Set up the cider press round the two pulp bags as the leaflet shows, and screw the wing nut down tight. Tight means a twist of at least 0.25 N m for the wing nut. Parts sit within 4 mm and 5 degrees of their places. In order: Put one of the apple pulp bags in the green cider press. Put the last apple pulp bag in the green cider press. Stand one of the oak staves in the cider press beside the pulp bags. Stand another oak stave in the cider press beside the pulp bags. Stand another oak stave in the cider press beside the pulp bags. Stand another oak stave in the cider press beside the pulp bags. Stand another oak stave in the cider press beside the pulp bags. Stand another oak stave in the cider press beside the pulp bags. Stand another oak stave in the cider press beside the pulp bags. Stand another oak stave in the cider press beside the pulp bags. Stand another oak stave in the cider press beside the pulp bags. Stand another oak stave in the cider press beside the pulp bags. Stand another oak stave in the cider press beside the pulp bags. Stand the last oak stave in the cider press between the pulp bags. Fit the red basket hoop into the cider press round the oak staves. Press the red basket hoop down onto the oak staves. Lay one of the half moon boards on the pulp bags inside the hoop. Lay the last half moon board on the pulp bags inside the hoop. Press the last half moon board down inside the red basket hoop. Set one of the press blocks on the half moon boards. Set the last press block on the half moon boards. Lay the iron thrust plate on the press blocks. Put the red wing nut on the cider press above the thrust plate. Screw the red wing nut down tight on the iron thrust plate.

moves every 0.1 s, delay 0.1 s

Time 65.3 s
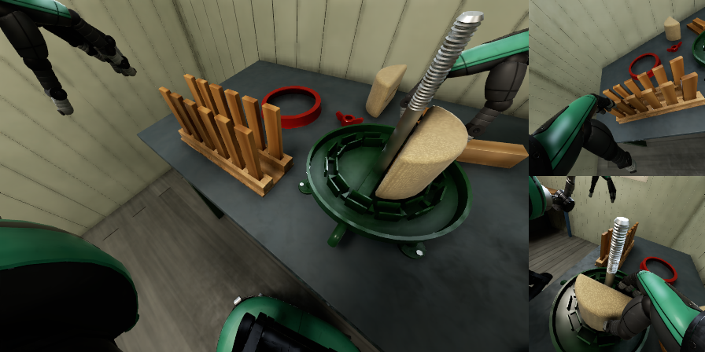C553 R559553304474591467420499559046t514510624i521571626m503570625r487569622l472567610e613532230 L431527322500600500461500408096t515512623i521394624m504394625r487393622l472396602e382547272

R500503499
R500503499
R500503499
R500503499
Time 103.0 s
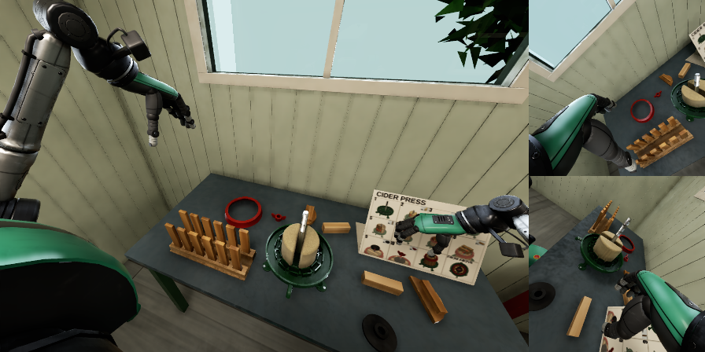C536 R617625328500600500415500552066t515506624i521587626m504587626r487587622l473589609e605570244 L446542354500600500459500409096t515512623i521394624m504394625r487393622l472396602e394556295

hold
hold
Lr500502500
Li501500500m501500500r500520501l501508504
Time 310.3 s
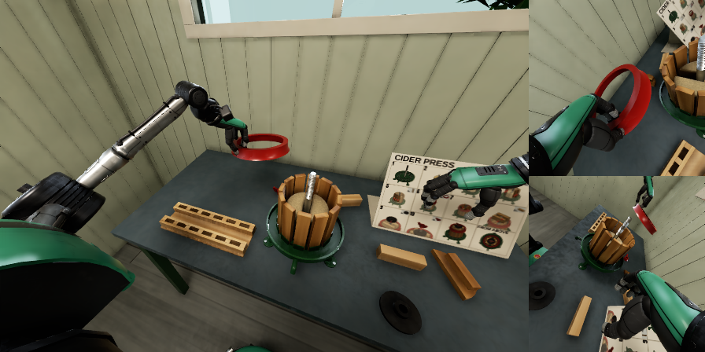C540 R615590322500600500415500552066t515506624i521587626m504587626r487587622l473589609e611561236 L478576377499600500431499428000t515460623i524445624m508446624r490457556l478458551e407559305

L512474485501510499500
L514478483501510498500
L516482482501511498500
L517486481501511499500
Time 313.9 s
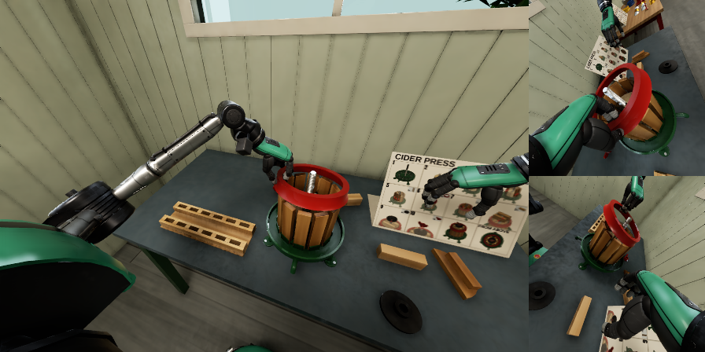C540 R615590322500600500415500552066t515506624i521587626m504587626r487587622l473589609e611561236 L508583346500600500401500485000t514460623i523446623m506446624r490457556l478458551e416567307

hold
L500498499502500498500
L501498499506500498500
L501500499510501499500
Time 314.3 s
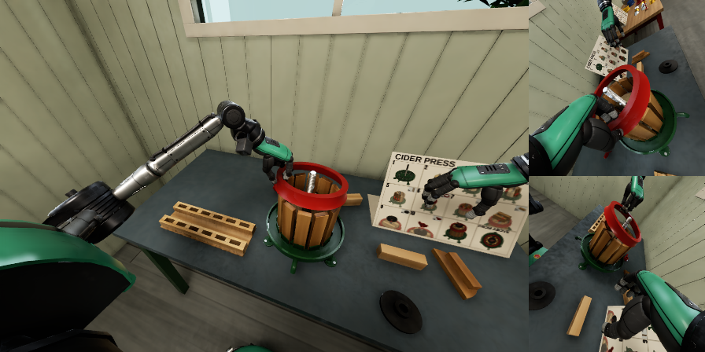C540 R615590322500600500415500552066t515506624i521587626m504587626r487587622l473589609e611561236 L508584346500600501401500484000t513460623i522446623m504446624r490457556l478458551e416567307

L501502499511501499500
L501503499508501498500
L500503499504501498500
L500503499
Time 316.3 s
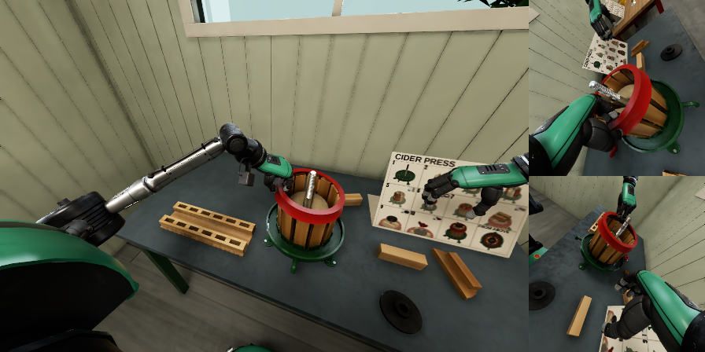C540 R615590322500600500415500552066t515506624i521587626m504587626r487587622l473589609e611561236 L509594346500599516401502486000t513460623i522446623m504446624r490457556l478458551e412570303

hold
L500498499
L500496499
hold
L500496500
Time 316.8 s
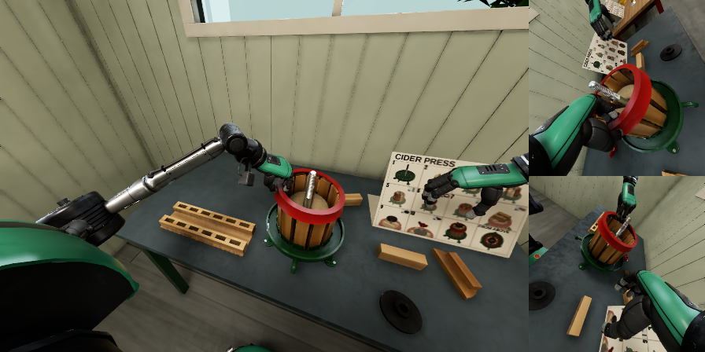C540 R615590322500600500415500552066t515506624i521587626m504587626r487587622l473589609e611561236 L509594346500599516401502486000t513460623i522446623m504446624r490457556l478458551e412570303

hold
hold
hold
hold
L500498499500500500500t507474488i498517492m501511494
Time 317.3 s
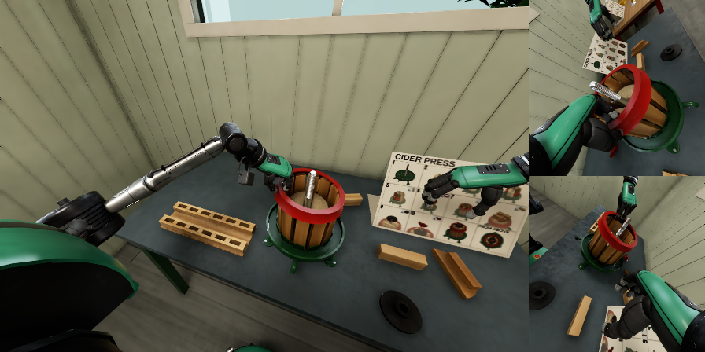C540 R615590322500600500415500552066t515506624i521587626m504587626r487587622l473589609e611561236 L509594346500599516401502486000t513460623i522446623m504446624r490457556l478458551e412570303

Lt503491497i499506498m501504498
L500498500t500501500i501500500m500499500
Lt501501500i502500500
Lt501501500i501499500m499498500
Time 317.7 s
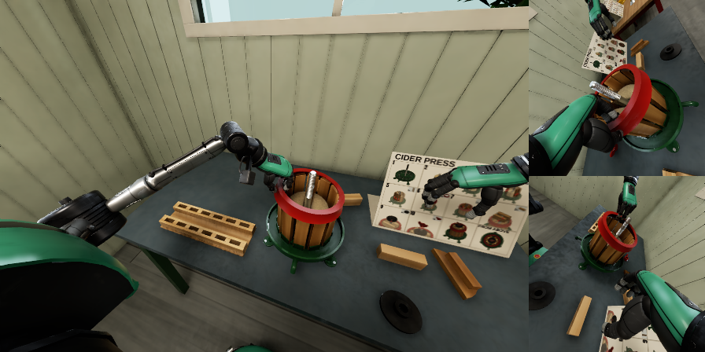C540 R615590322500600500415500552066t515506624i521587626m504587626r487587622l473589609e611561236 L509593346499599516401501486004t512463623i521444624m504444624r490457556l478458551e413570304

Lt501501500m499498500
Lt501506500i501495500m500494500r500501502l500501501
Lt502514501i501485501m500487500r500503503l501503503
Lt503521500i501477500m502480499r500502506l501503504
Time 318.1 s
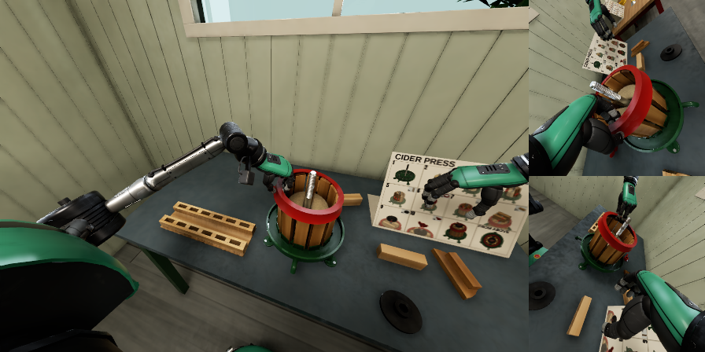C540 R615590322500600500415500552066t515506624i521587626m504587626r487587622l473589609e611561236 L509594346500599516401502486014t513467623i522440624m503438625r490458557l478458551e413570303

Lt502516500i501483500m503483499r500501504l501501505
Lt501507500i501494500m502492500l500500503
Li500501501m501500501r500499504l500501503
Lr500500504l500500502
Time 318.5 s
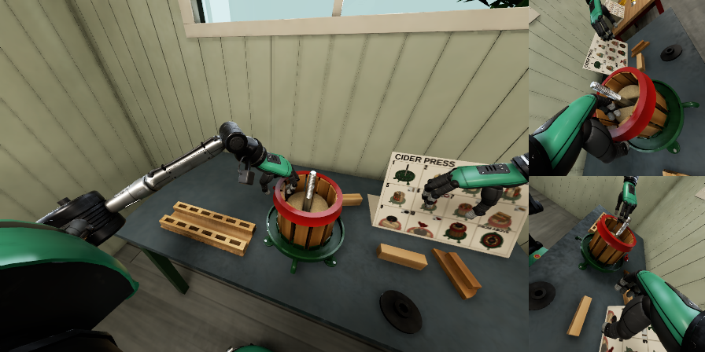C540 R615590322500600500415500552066t515506624i521587626m504587626r487587622l473589609e611561236 L509593346500599516401502486049t515485624i524421625m506420624r490460562l479461556e413570304

L501500503497504500500
L502501505494508500500r500500502l500500502
L502502506493509501500
L501502506494509501500
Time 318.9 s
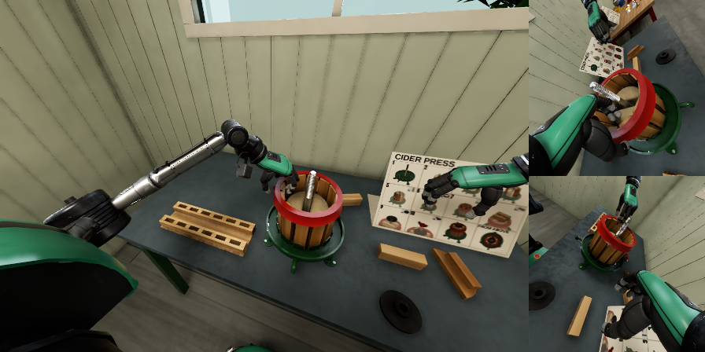C540 R615589322500600500415500552066t515506624i521587626m504587626r487587622l473589609e611561236 L510594348500600510400501494047t515484624i523422625m506422625r490460566l479461559e415570305

L501502506494509501500
L501503505494509500500
L501505503496506500500
L501506502498503500500
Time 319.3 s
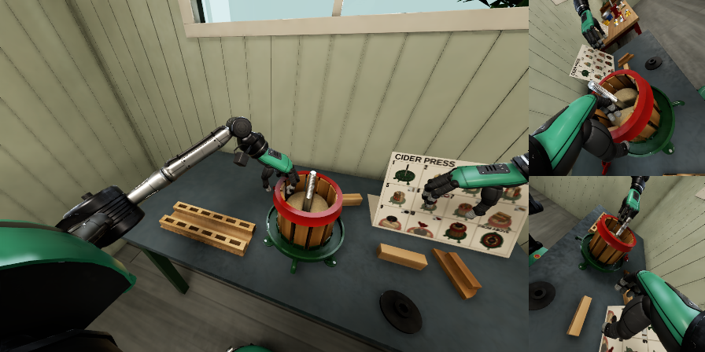C540 R615590322500600500415500552066t515506624i521587626m504587626r487587622l473589609e611561236 L510595350500600501400500507047t515484624i523422625m506422625r490459566l478461560e420570308

L499508501
L499508500
L499505500
hold
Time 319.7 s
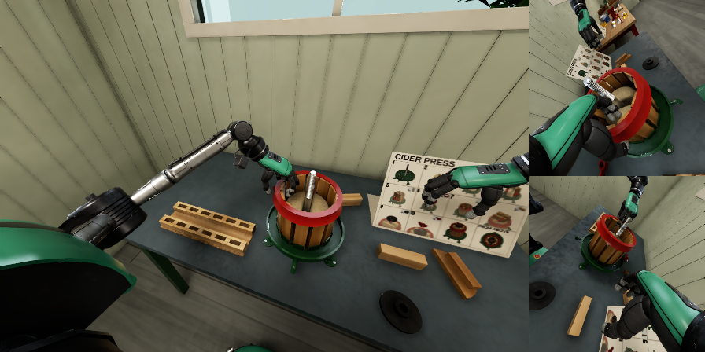C540 R615589322500600500415500552066t515506624i521587626m504587626r487587622l473589609e611561236 L510598350500600500400500509047t515484624i523422625m506422625r490459566l478461560e421571308

hold
Li500501500
Lt500496500i500505500m500505500
hold
Lt500496500i500505500m500505500
Lt500496500i500505500m500505500
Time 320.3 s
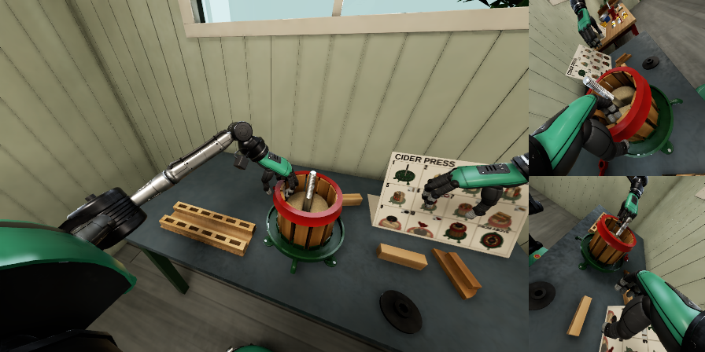C540 R615589322500600500415500552066t515506624i521587626m504587626r487587622l473589609e611561236 L510599350500600500400500509040t515481624i523426625m506426625r490459566l478461560e421571307

Li500505500m500505500
Lt500497500i500505500m500505500
Lt500497500i500505500m500505500
Lt500497500i500505500m500505500
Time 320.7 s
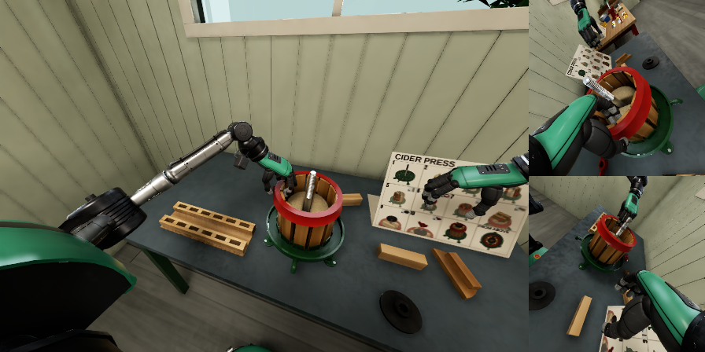C540 R615590322500600500415500552066t515506624i521587626m504587626r487587622l473589609e611561236 L510599350500600500400500509031t515478624i523432626m506432625r490459566l478461560e421571307

Lt500497501i501500500m500501500
Lt499496501i500499500m500499500
Lt499496500
Lt500494500
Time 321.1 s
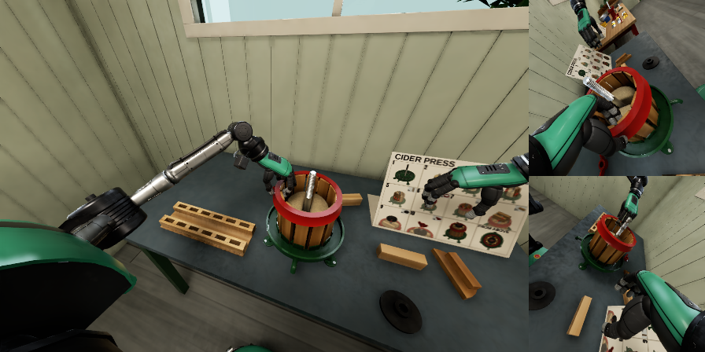C540 R615590322500600500415500552066t515506624i521587626m504587626r487587622l473589609e611561236 L510599350500600500400500509025t515474625i524434626m506434626r490459566l478461560e421571308

Lt500494500
Lt500496499i500503499m500503499
Lt500493497i500506498m500505498r500500498l501499498
Lt501490497i499508498m500506498r500500497
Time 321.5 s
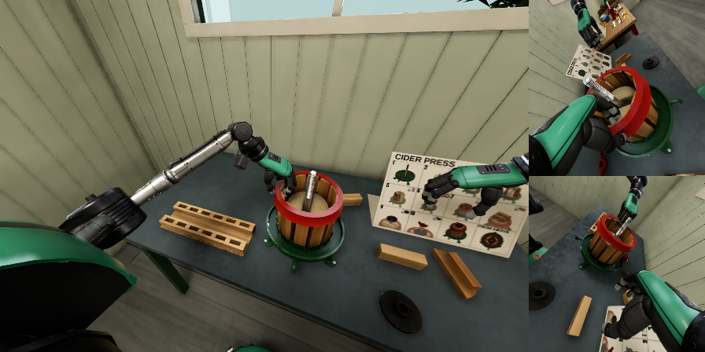C540 R615589322500600500415500552066t515506624i521587626m504587626r487587622l473589609e611561236 L510599350500600500400500509021t515470625i524434626m506434626r490459566l478461560e421571308

Li499505499l501500497
Lt501492498i499505499m500504499r500500497l500500497
Li500506499m500504499r500500497
Lt500492498m500505499l500500498
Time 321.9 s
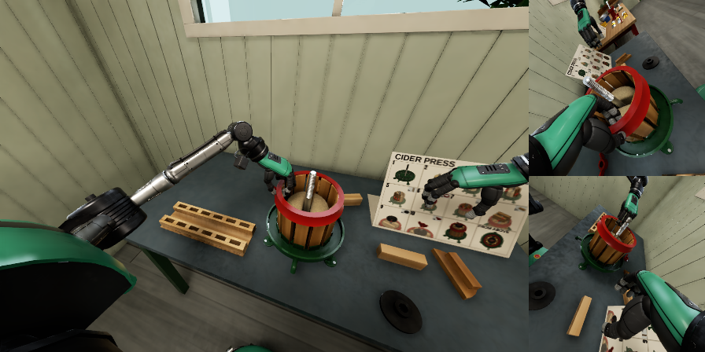C540 R615589322500600500415500552066t515506624i521587626m504587626r487587622l473589609e611561236 L510599350500600500400500509015t515467624i523437625m506437625r491460563l479461556e421571307

Lt500491498r499500497l500499498
Ll500499498
Lt501490497r500499497l500499498
Ll500499498
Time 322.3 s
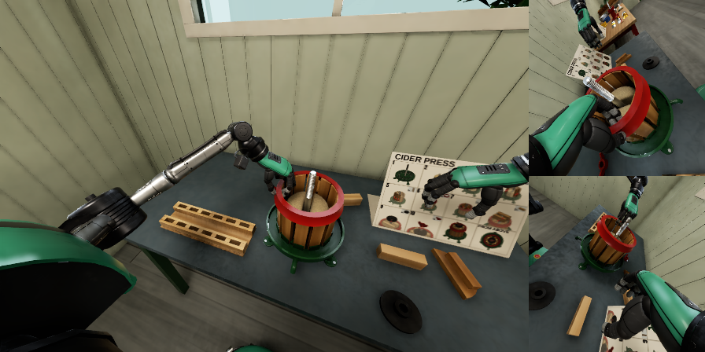C540 R615590322500600500415500552066t515506624i521587626m504587626r487587622l473589609e611561236 L510599350500600500400500509015t515467624i524437625m506438625r490460559l479460554e421571307

Lr500499498l500499498
Li499506498r500499498
hold
Lr500499499
Lr499499499
Lm500505498
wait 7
Lt501491497
hold
Li499505499
hold
hold
hold
hold
hold
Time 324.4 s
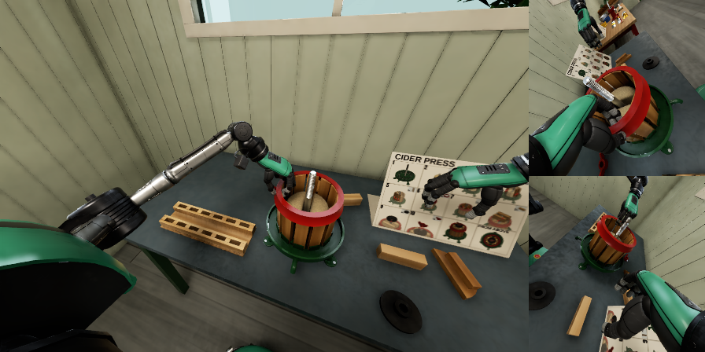C540 R615590322500600500415500552066t515506624i521587626m504587626r487587622l473589609e611561236 L510599350500600500400500509015t515467624i524438625m506438625r490457556l478458551e421571307

Lm499505498
hold
hold
hold
hold
Lt500491498
hold
hold
hold
Lt501491497
hold
L500501500
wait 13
Lt500491498m500505498
hold
hold
Lm500505497
hold
hold
hold
hold
hold
hold
hold
Lm499505498
Lt501491497
hold
hold
hold
Lt501491498
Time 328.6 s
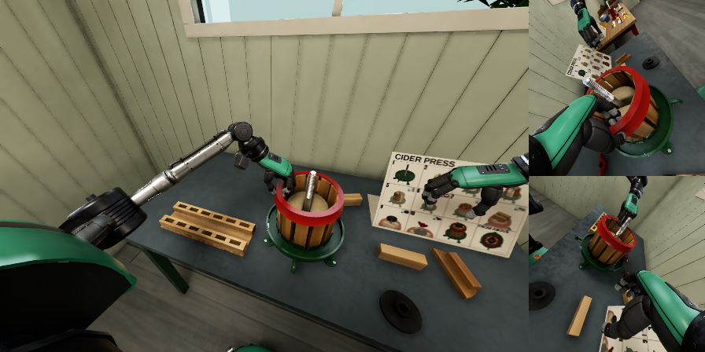C540 R615589322500600500415500552066t515506624i521587626m504587626r487587622l473589609e611561236 L510599350500600500400500509015t515468624i523438625m506438624r490457556l478458551e421571308

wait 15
Li499505498
hold
hold
hold
Lm500504499
hold
hold
Lm500505498
hold
hold
Li500505499
hold
hold
L501500500
L502500500
hold
hold
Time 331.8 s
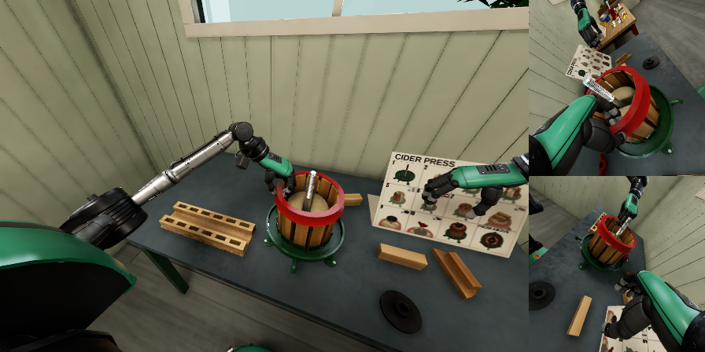C540 R615589322500600500415500552066t515506624i521587626m504587626r487587622l473589609e611561236 L510599350500600500400500509015t515468624i524438625m506438624r490457556l478458551e422571308

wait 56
Lt501496499i500503499m500502499
Lt500500499i500501500m500501500
Lt500501500i500499500m500499500
Lt500501500i500498500m500498500
Lt500501500i500497500m500497500
Lt500502500i500497500m500497500
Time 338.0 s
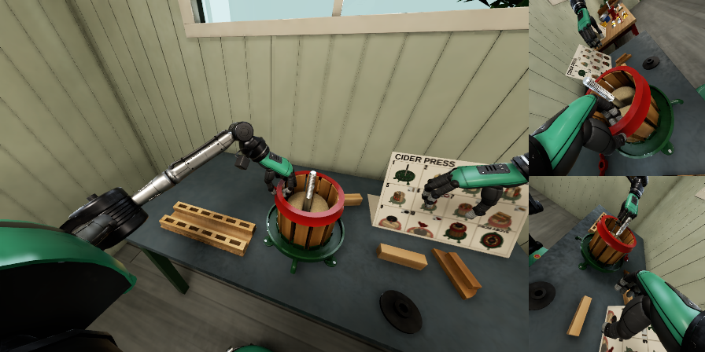C540 R615589322500600500415500552066t515506624i521587626m504587626r487587622l473589609e611561236 L511599350500600500400500509019t515470624i524436625m506436624r490457556l478458551e422572308

Lt500509500i500492500m500491500r500501504l500501503
Lt500511500i500490500m500489501r500501503
Lm500492501r500502506l501502506
Lr500501504
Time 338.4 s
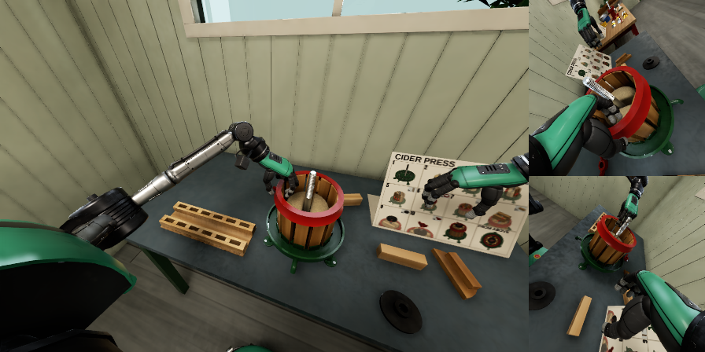C540 R615589322500600500415500552066t515506624i521587626m504587626r487587622l473589609e611561236 L511599350500600500400500509037t515479624i524427625m506427625r490458559l478459554e422572308

Lm500499500l500500503
Lr500500502l500500502
Lr500500502
hold
Lr500500502l501500501
hold
L500497500
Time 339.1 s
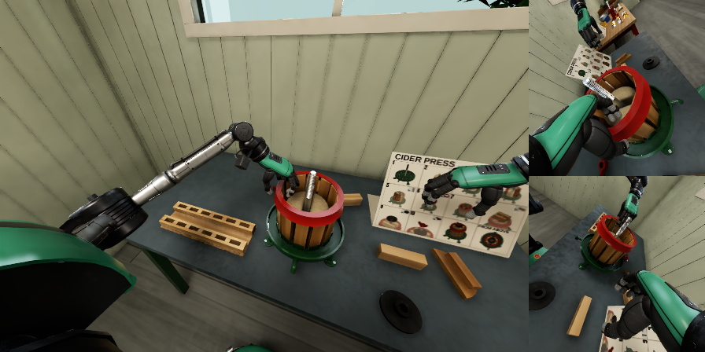C540 R615589322500600500415500552066t515506624i521587626m504587626r487587622l473589609e611561236 L511599350500600500400500509042t515482624i524425625m506425625r490459565l478461559e422572308

L500492500
L500486500
L500481500
L498478503501501500500
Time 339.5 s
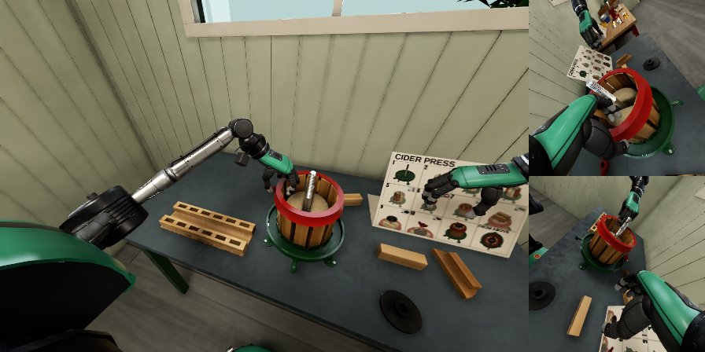C540 R615589322500600500415500552066t515506624i521587626m504587626r487587622l473589609e611561236 L511596350500600500400500509042t515482624i524425625m506425625r490459565l479461559e422571308

L495478508502503499500
L491478514503504498500
L487478519504505497500
L487479523505506497500
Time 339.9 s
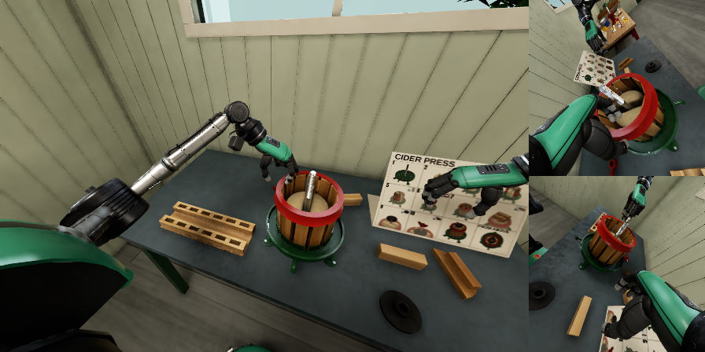C540 R615589322500600500415500552066t515506624i521587626m504587626r487587622l473589609e611561236 L509586354502600503401502512042t515482624i524425625m506425625r490459565l479461559e423567311

L491480524506507497500
L495481525507508496500
L498483527508509495500
L499485528509509495500
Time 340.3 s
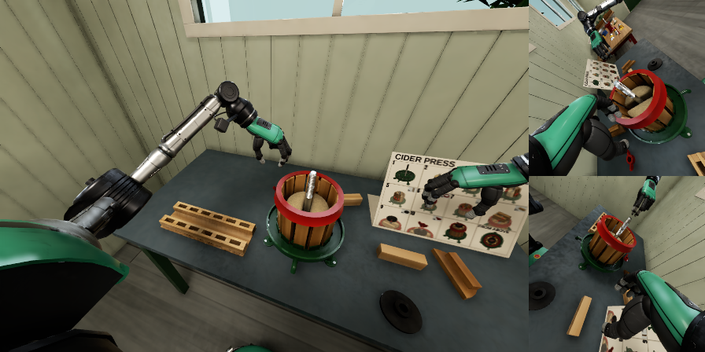C540 R615589322500600500415500552066t515506624i521587626m504587626r487587622l473589609e611561236 L505576366510599512403506525042t515482624i524425625m506425625r490459565l479461559e427562314

L499485527509510495500
L499486523507508496500
L499490516505506497500
L500494509504503498500
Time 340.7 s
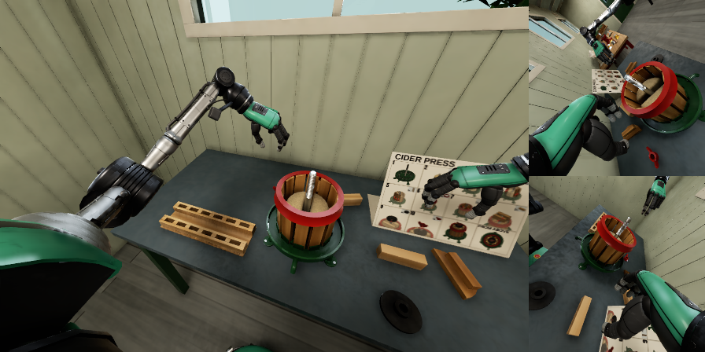C540 R615589322500600500415500552066t515506624i521587626m504587626r487587622l473589609e611561236 L505571377518596521408509537042t515482624i524425625m506425625r490459565l479461559e432559317

L500497503502501499500
hold
hold
hold
B502502499
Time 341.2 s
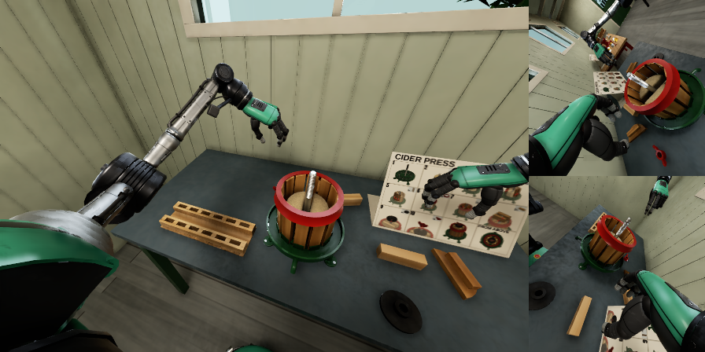C540 R615589322500600500415500552066t515506624i521587626m504587626r487587622l473589609e611561236 L505569379521595523409510540042t515482624i524425625m506425625r490459565l479461559e433558318

B509508497
B518515493
L498503505 B524519491
B525520491
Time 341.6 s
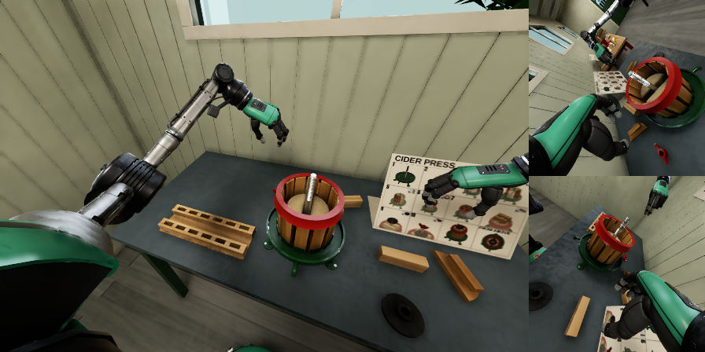C539 R615589322500600501415500552066t515506624i521587626m504587626r487587622l473589609e611561238 L505568379520595524409509540042t515482624i524425625m506425625r490459565l479461559e433558320

B522518492
B515512494
hold
hold
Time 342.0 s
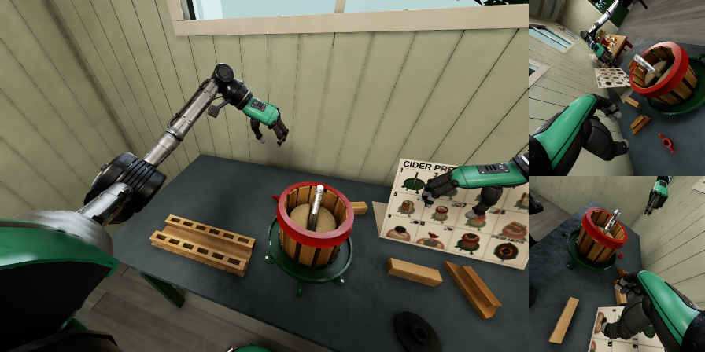C540 R615590321500600500414500552066t515506624i521587626m504587626r487587622l473589609e612561235 L505570379521595522409510540042t515482624i524425625m506425625r490459565l479461559e433558316

hold
hold
hold
hold
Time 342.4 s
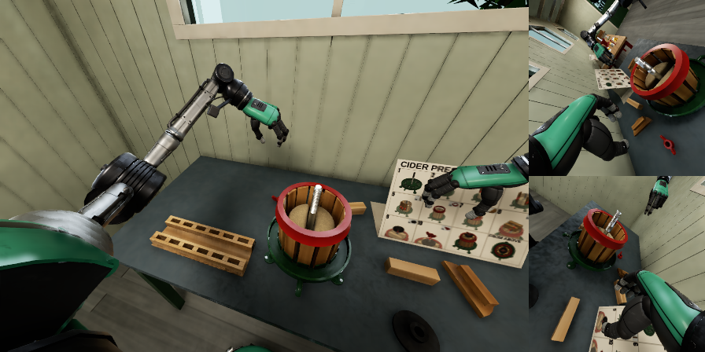C540 R615589322500600501415500552066t515506624i521587626m504587626r487587622l473589609e611561237 L505569379520595523409510540042t515482624i524425625m506425625r490459565l479461559e433558318

hold
hold
hold
hold
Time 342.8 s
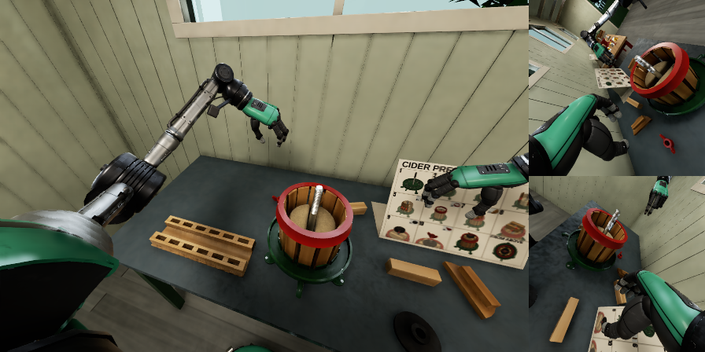C540 R615589322500600500415500552066t515506624i521587626m504587626r487587622l473589609e611561236 L505569379520595523409510540042t515482624i524425625m506425625r490459565l479461559e433558318

hold
L500502501
R500499500e501502500 L500504500e502507500
Re502505501 L500506499e503511501
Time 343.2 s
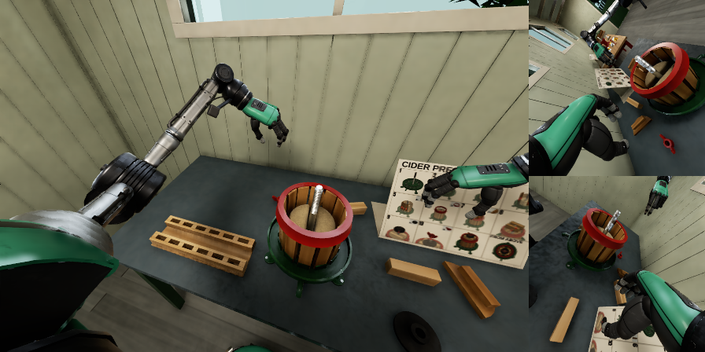C540 R615590322500600500415500552066t515506624i521587626m504587626r487587622l473589609e611561236 L505570379520595523409510540042t515482624i524425625m506425625r490459565l479461559e433558317

R500499499e502507501 L500508499e503513501
Re503507501 L500509501e502513502
R500498500e503509502 L500512500e502515502
Re503511503 L500514500e501519502
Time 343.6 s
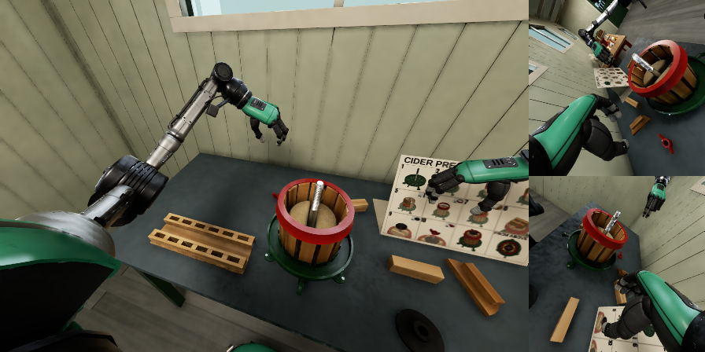C540 R614585321500600500414500552066t515506624i521587626m504587626r487587622l473589609e612560236 L505570378520595523409510540042t515482624i524425625m506425625r490459565l479461559e434560317

R500498500e504511503 L500514500e501520503
Re505513504 L500517500e501522503
Re505514504 L500518500e501523503
Re505514505 L500519500e501524504
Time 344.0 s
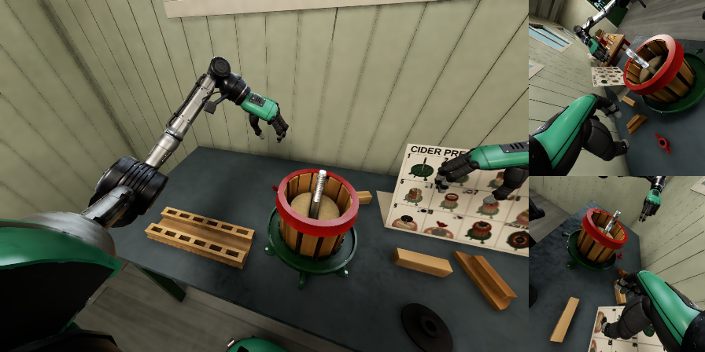C542 R613578318500600500415500552066t515506624i521587626m504587626r487587622l473589609e612557234 L503569376520595523409510540042t515482624i524425625m506425625r490459565l479461559e433561315

Re505515506 L500520500499500500500e501525504
Re505516507 L500520500e500526504
Re505516507 L500520500e500527504
Re505516507 L500522500e500528504
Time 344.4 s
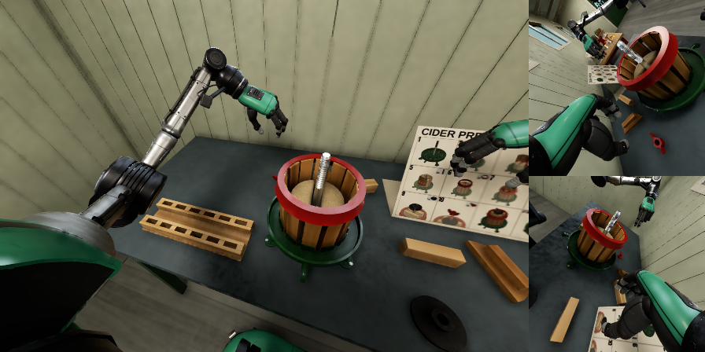C544 R611567315500600500414500552066t515506624i521587626m504587626r487587622l473589609e613554233 L502568372520595522409510540042t515482624i524425625m506425625r490459565l479461559e431562313

Re505516508 L500522500e500528504
Re504516509 L500522499e499528504
Re504515509 L500521499e499527504
Re504515509 L500521500e500527504
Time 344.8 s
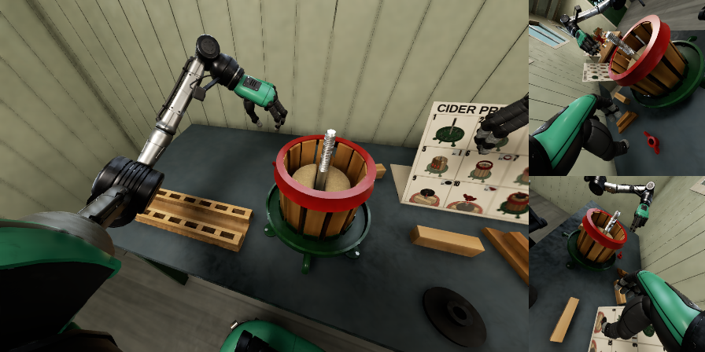C546 R609556310500600501414500551066t515506624i521587626m504587626r487587622l473589609e613549232 L499566367520595522409510540042t515482624i524425625m506425625r490459565l479461559e429563310

Re504514509 L500520500e500527505
Re504515510 L500519500e500526505
Re504515510 L499518500e500526506
Re504515511 L499517500e500526507
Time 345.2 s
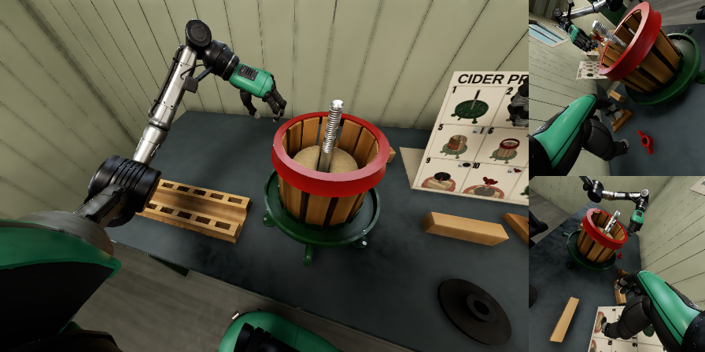C549 R607544306500600500414500551066t515506624i521587626m504587626r487587622l473589609e613544232 L497564362520595522409510539042t515482624i524425625m506425625r490459565l479461559e426563307

Re504515511 L500515499e500525507
R500500500e502512510 L500512499e500521506
Re502509508 L500511499e500517504
Re502507506 L500509499e500514503
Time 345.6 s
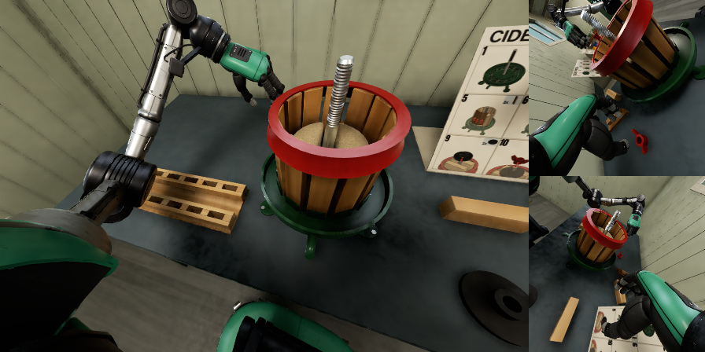C552 R604532301500600500414500551066t515506624i521587626m504587626r487587622l473589609e612538232 L493559357520595522408510539042t515482624i524425625m506425625r490459565l479461559e424562304

R499501499 L500508499
Re502503502 L500506500501500500500e500509502
R500501500
hold
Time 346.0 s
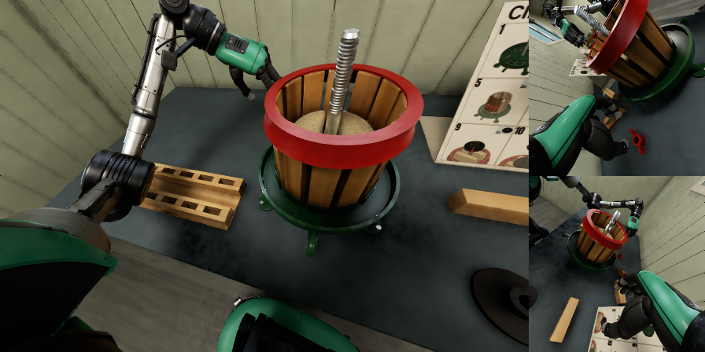C553 R603527299500600501413500550066t515506624i521587626m504587626r487587622l473589609e612535232 L492557355520595523408510538042t515482624i524425625m506425625r490459565l479461559e422561302

hold
hold
hold
L500501500
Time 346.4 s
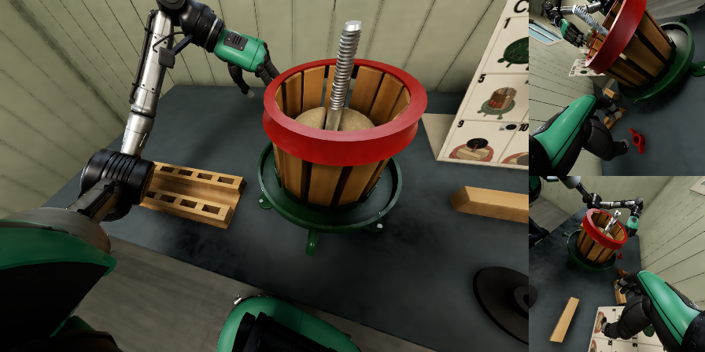C553 R603526299500600500413500550066t515506624i521587626m504587626r487587622l473589609e612535232 L492556354520595524408510538042t515482624i524425625m506425625r490459565l479461559e422561302

hold
L502501500
L511503503499501499500
L527507507497501497500e515498508
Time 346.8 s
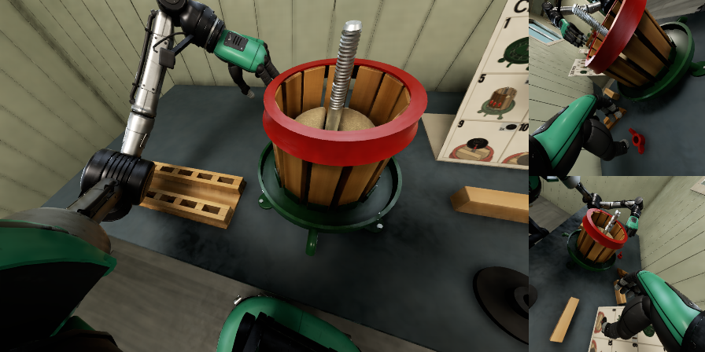C553 R603527299500600500413500550066t515506624i521587626m504587626r487587622l473589609e612535232 L492557354520595523408510538042t515482624i524425625m506425625r490459565l479461559e422561302

L543511511496501496500e522494511
L556514513496501496500e529490513
L564516514497500497500e535485514
L565519513499499499500e537482513
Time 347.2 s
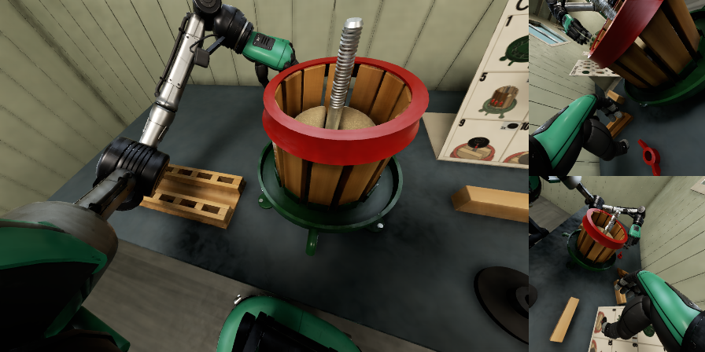C553 R603526299500600500413500550066t515506624i521587626m504587626r487587622l473589609e612535232 L510561358525595517410516540042t515482624i524425625m506425625r490459565l479461559e432558306

L561518513502498501500e537480510
L552516514504497502500e534479508
L540513513505497503500e528481505
L527510511505497502500
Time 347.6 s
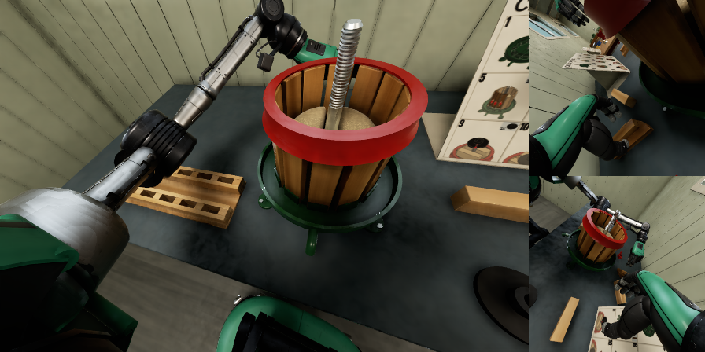C553 R603526299500600500413500550066t515506624i521587626m504587626r487587622l473589609e612535232 L536569364523596518408514538042t515482624i524425625m506425625r490459565l479461559e448549311

L516505508504497501500e511492501
hold
L501500501
L500500500501500500500
